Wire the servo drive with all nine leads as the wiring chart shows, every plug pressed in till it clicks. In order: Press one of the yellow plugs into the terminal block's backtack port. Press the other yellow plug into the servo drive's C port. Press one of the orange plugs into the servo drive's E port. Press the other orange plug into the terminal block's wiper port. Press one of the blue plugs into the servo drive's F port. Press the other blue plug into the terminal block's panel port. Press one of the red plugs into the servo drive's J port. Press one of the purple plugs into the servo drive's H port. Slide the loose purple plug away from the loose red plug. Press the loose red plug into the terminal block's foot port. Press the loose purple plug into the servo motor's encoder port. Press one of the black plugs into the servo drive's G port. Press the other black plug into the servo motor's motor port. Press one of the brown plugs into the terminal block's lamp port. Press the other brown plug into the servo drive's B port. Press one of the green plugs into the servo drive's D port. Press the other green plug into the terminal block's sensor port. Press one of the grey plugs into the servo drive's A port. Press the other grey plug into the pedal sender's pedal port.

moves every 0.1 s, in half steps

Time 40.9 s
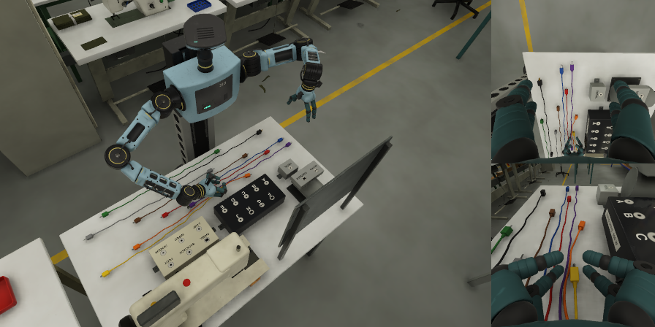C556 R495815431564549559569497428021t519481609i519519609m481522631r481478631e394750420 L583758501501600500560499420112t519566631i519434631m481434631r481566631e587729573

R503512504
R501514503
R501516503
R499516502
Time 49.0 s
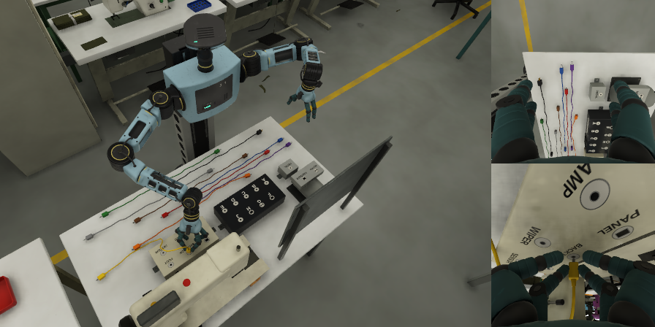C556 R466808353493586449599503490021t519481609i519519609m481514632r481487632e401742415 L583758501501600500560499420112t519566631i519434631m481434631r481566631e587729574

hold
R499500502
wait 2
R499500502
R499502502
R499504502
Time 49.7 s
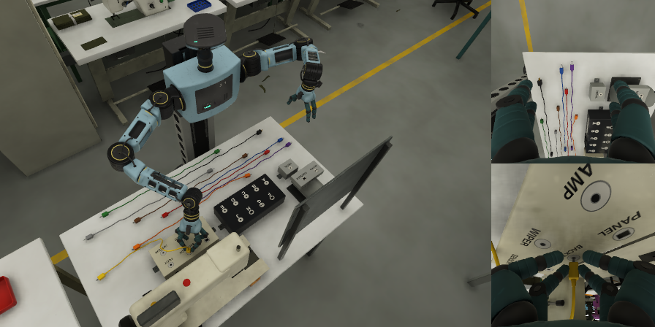C556 R466809353493586449600503490021t519481609i519519609m481514632r481487632e401742415 L583758501501600500560499420112t519566631i519434631m481434631r481566631e587729574

R497504501
R497506501
R497506501
R497508501
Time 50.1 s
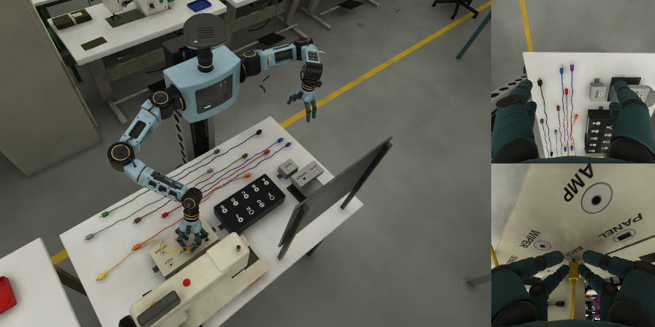C556 R465809353493586449600503490021t519481609i519519609m481514632r481487632e401742415 L583758501501600500560499420112t519566631i519434631m481434631r481566631e587729574

R497508501
R497508501
R497508501
R498510499
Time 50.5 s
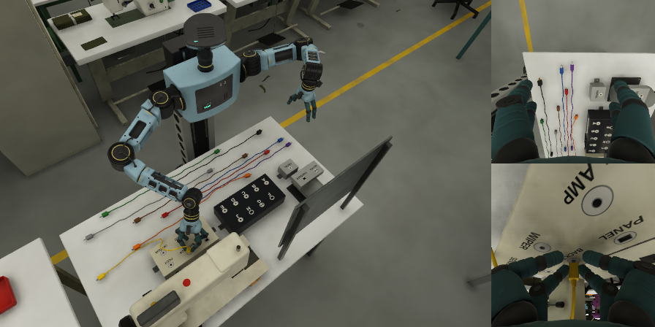C556 R465810353493586449600503491021t519481609i519519609m481514632r481488632e401742415 L584758502501600500560499420112t519566631i519434631m481434631r481566631e587729574

R498510499
R497512501
R497514501
R498514499
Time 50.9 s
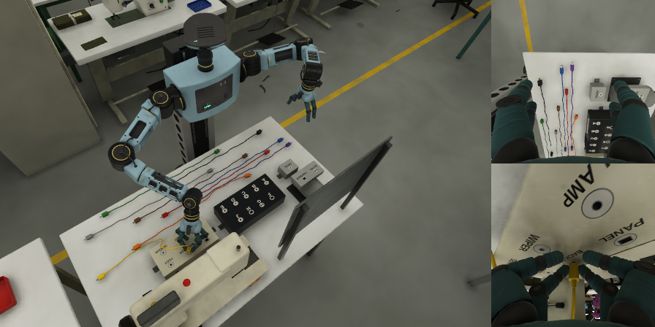C556 R466810353493585448600503490021t519481609i519519609m481514632r481488632e401743415 L584758502501600500560499420112t519566631i519434631m481434631r481566631e587729573

R496514498
hold
R496506500
hold
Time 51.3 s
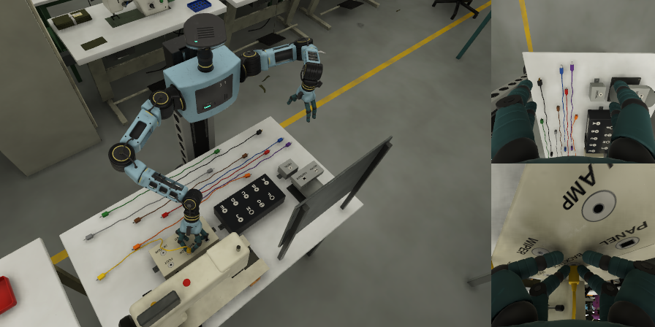C556 R466812353493586449600503491021t519481609i519519609m481512631r481489631e402743415 L584758502501600500560499420112t519566631i519434631m481434631r481566631e587729573

hold
hold
Rm500509499r500492499
Rm500507498r500493498
Rm500507498r500493498
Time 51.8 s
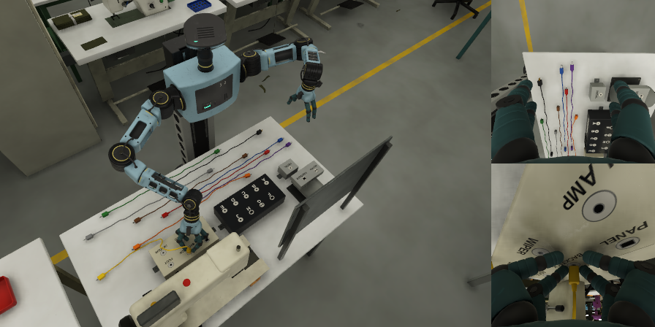C556 R466812353493586449600503491021t519482608i519519609m481518630r481484630e402743415 L584758502501600500560499420112t519566631i519434631m481434631r481566631e587729574

Rm500508500r500490500
Rm500504501r500495501
Rm500501502
hold
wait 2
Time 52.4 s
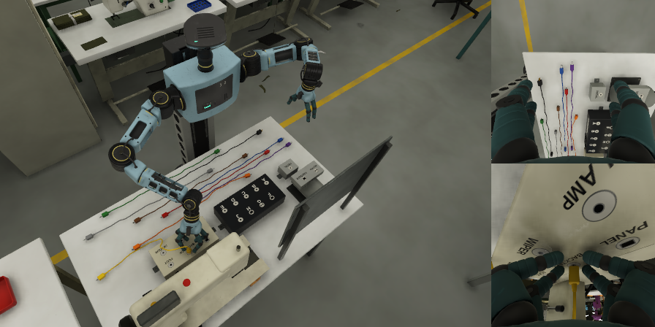C556 R466812353493586449600502490021t519482608i519519609m481522631r481478630e402743415 L584758502501600500560499420112t519566631i519434631m481434631r481566631e587729574

R496502500
R496498498
R496492498
R496488498m500499500r500501501
R498484499
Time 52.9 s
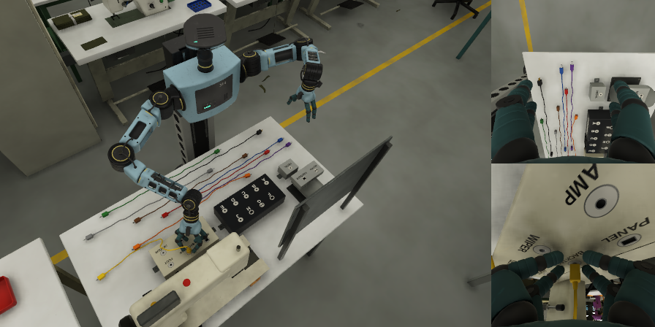C556 R465811352493586449599503490021t519481609i519519609m481521631r481479631e401743415 L583758501501600500560499420112t519566631i519434631m481434631r481566631e587729574

R500484500
R499502502
hold
hold
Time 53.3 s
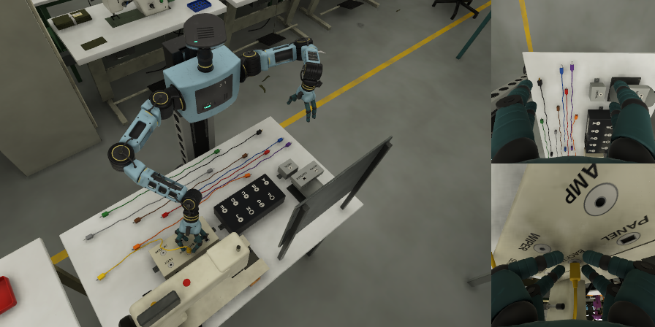C556 R465811352493586449599503490021t519481609i519519609m481521631r481479631e401743415 L583758501501600500560499420112t519566631i519434631m481434631r481566631e587729574

R499502502
hold
R499494502
R502484501
R503476499
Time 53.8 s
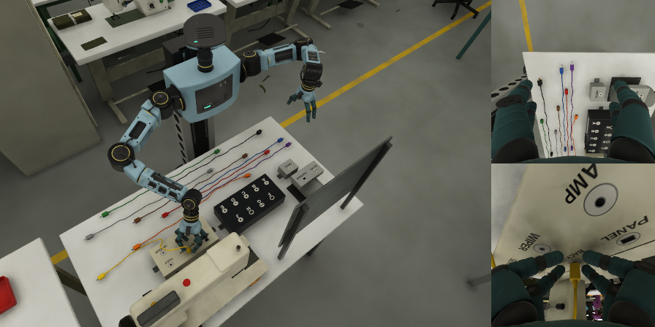C556 R465810352493586449600503490021t519481609i519519609m481521631r481479631e401743415 L583758501501600500560499420112t519566631i519434631m481434631r481566631e587729574

R503472499
R501476498
R500484500
hold
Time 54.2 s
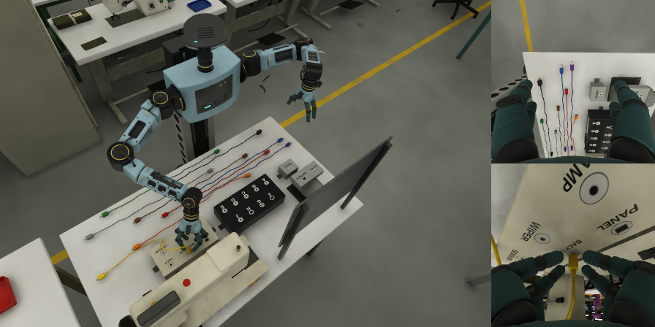C556 R466806352493586449600503490021t519481609i519519609m481521631r481479631e401742415 L583758501501600500560499420112t519566631i519434631m481434631r481566631e587729574

hold
hold
Rm500492500r500508500
Rm500490500r500510500
hold
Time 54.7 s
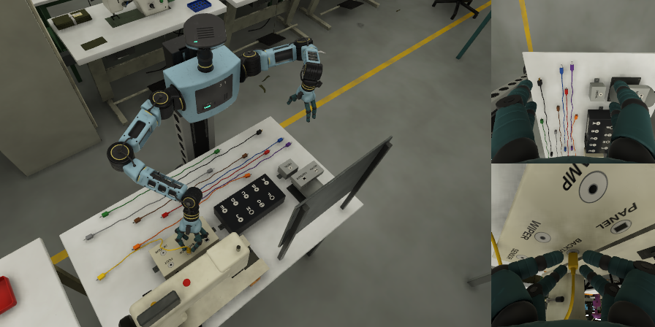C556 R466806352493586449600503490021t519481609i519519609m481515631r481485631e401742415 L583758501501600500560499420112t519566631i519434631m481434631r481566631e587729574

hold
Rm500494499r500506499
Rm500492498r500509497
Rm500489497r500511496
Rm500487496r500513495
Rm500486494r500515493
Rm500486494r500516493
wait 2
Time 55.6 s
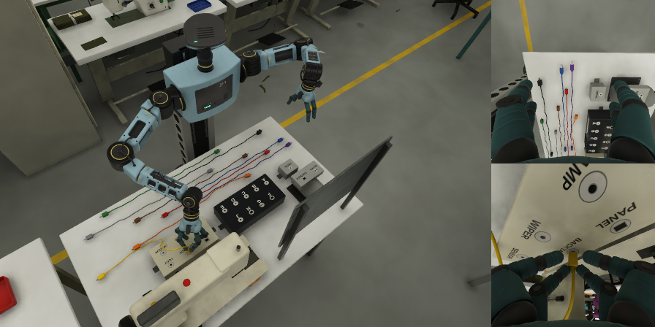C556 R466806352493586449600503490021t519481609i519519609m481510631r481491630e401742415 L583758501501600500560499420112t519566631i519434631m481434631r481566631e587729574

hold
R497506501
hold
R497508501
R497510501m500503501r500495502
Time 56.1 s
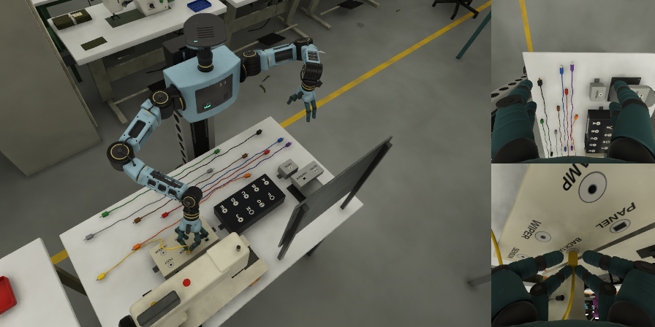C556 R466806352493585449600503490021t519481609i519519609m481509631r481492630e401742415 L584758502501600500560499420112t519566631i519434631m481434631r481566631e587729573

Rm500505501r500492503
R498512499m500507501r500490504
R498512499m500507501r500489504
R498512499m500501500
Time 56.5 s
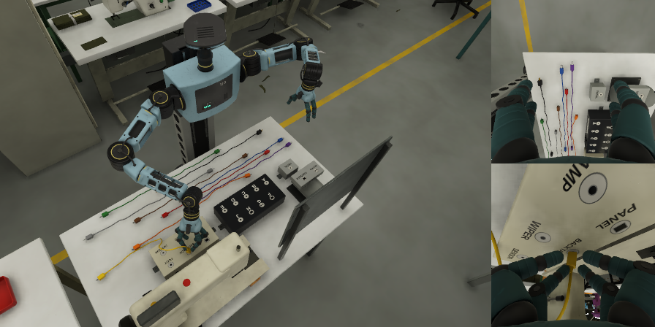C556 R466806352493585448599503490021t519481609i519519609m481515632r481488631e401742415 L583758502501600500560499420112t519566631i519434631m481434631r481566631e587729573

R498514499m500497500r500493503
R498500499500500500500r500495503
Rm500497499r500497502
Rr500500502
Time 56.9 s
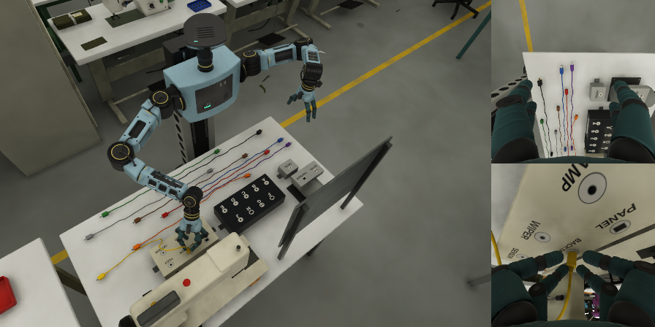C556 R466806352492585448599503490021t519481609i519519609m481512631r481485633e401742415 L584758501501600500560499420112t519566631i519434631m481434631r481566631e587729573

Rr500504500
Rm500498500r500509497
Rm500497500
Rm500495500
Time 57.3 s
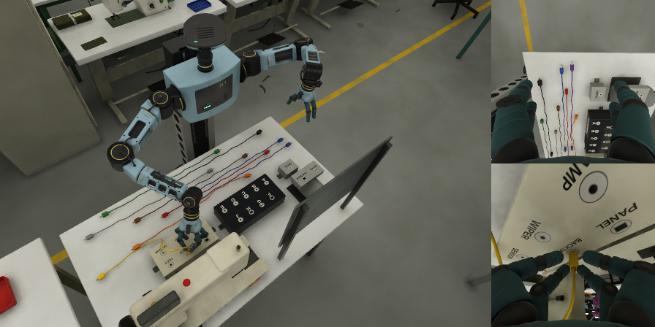C556 R466806352493585448599503490021t519481609i519519609m481513632r481488632e401742415 L583758501501600500560499420112t519566631i519434631m481434631r481566631e587729574

Rm500493499
Rm500492498
Rm500491497
Rm500491496
R497500501
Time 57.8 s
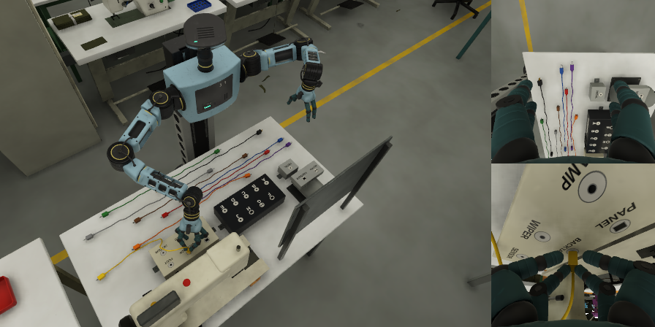C556 R466806352493585448600503490021t519481609i519519609m481509631r481488632e401742415 L584758501501600500560499420112t519566631i519434631m481434631r481566631e587729574

R498498499
R498494499
R498492499
R500492500
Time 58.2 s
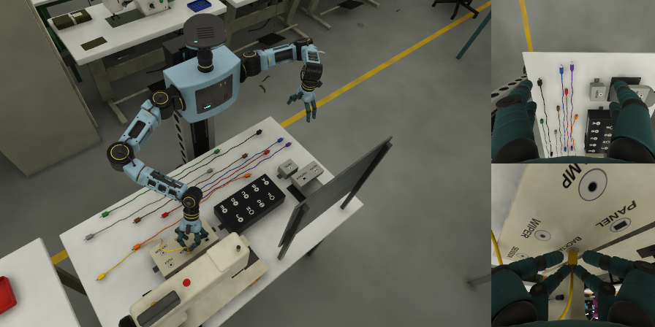C556 R466805352493585449599503490021t519481609i519519609m481508630r481489632e401742415 L583758501501600500560499420112t519566631i519434631m481434631r481566631e587729574

Rm500505501
Rm500509501
R499496502m500511502
Rm500504501r500504499
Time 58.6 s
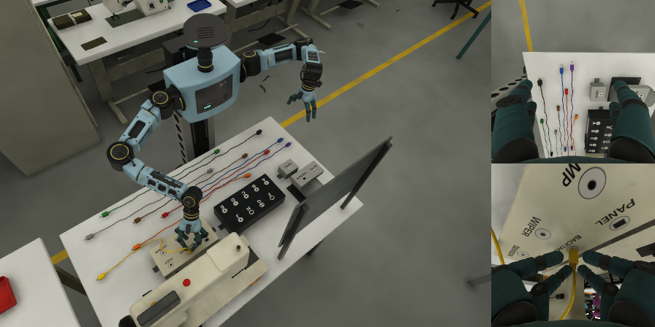C556 R466805352493585448599503490021t519481609i519519609m481516632r481491631e401741415 L583758501501600500560499420112t519566631i519434631m481434631r481566631e587729574

Rm500498500r500503499
Rm500495499
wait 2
Rm500498500
hold
Rm500494499r500499500
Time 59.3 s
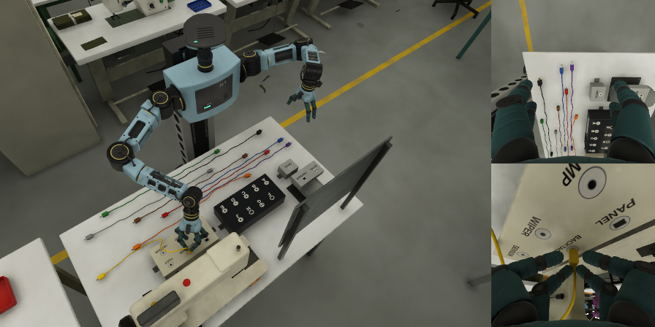C556 R466805352493585448599503490021t519481609i519519609m481512632r481492631e401741415 L583758501501600500560499420112t519566631i519434631m481434631r481566631e587729574

Rm500490499
hold
Rm500490498r500501500
Rm500490496r500504499
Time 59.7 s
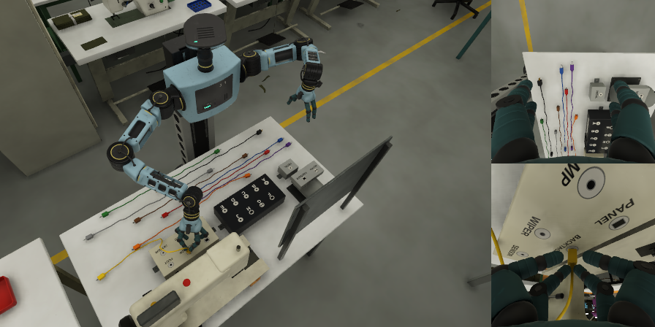C556 R466805352493585448600503490021t519481609i519519609m481508632r481489632e401741415 L584758501501600500560499420112t519566631i519434631m481434631r481566631e587729574

Rr500507498
Rm500495496r500511497
hold
hold
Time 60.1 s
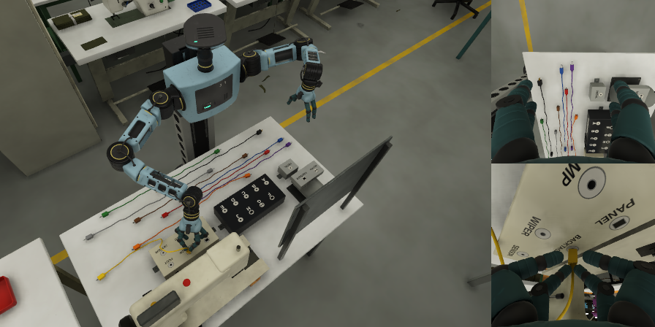C556 R466805352493585448599503490021t519481609i519519609m481509632r481491632e401741415 L583758501501600500560499420112t519566631i519434631m481434631r481566631e587729574

hold
R499500502
R499502502
R499506502
R499508502
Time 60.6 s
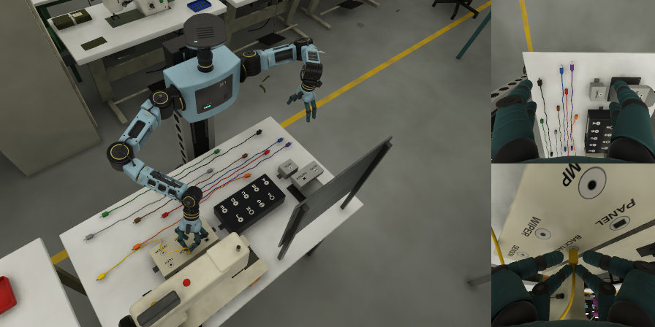C556 R466805352493585448599503490021t519481609i519519609m481510632r481492632e401741415 L583758501501600500560499420112t519566631i519434631m481434631r481566631e587729574

hold
Rm500497499r500500499
Rm500496499r500500498
Rm500494498
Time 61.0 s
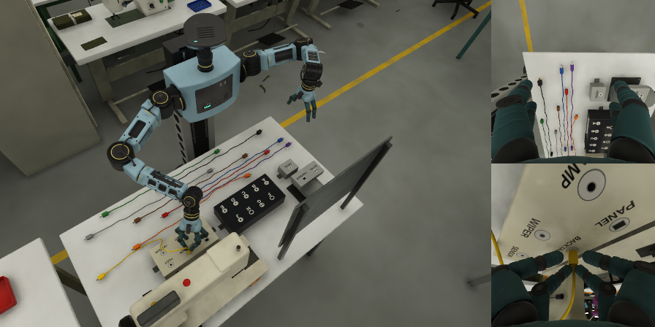C556 R466805352493585448600503490021t519481609i519519609m481510632r481491631e401742415 L584758502501600500560499420112t519566631i519434631m481434631r481566631e587729574

R498506499m500492498r500502498
Rr500504498
R497506501m500492497r500507498
hold
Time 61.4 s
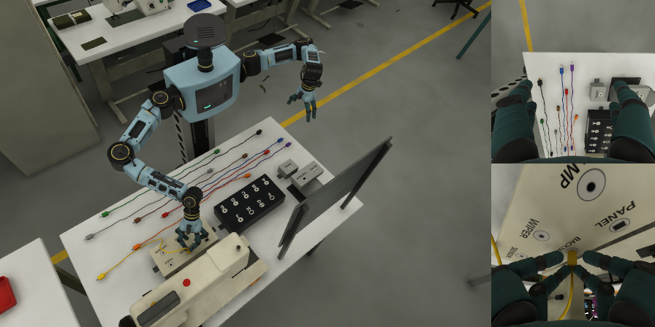C556 R466806352493585448600503491021t519481609i519519609m481507631r481489631e401742415 L584758502501600500560499420112t519566631i519434631m481434631r481566631e587729574

hold
R497508501
hold
Rm500501500r500504500
Rm500502500r500507500
Rr500508500
